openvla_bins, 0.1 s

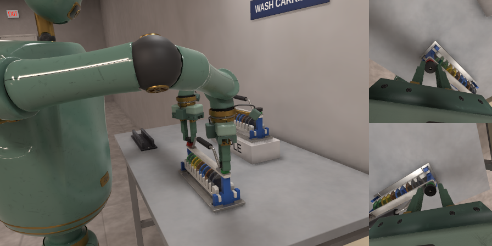R 110 109 773, 8 97 25, 5 25 -97, 38. L 18 52 1024, 9 97 24, 76 9 -64, 27. Base. Camera 434, -8 -97 -24

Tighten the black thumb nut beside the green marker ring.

128 128 128 128 128 128 48 128 128 128 128 128 128 48 128 128 128
